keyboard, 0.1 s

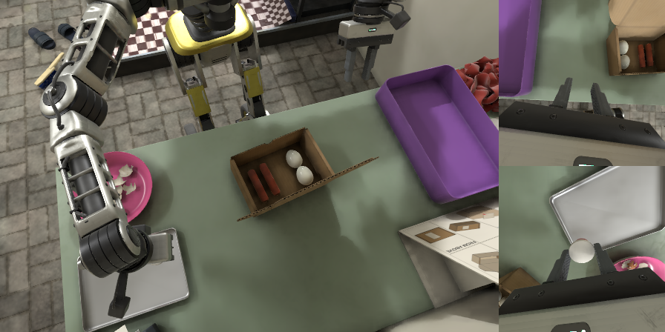R -175 597 20, 0 100 0, -99 0 -15, 45. L 292 518 441, 9 85 -52, -99 0 -17, 36. Base. Camera 1498, 4 94 35, 100 -4 0

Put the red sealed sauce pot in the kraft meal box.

R> d10 r3 w13 q7 x2
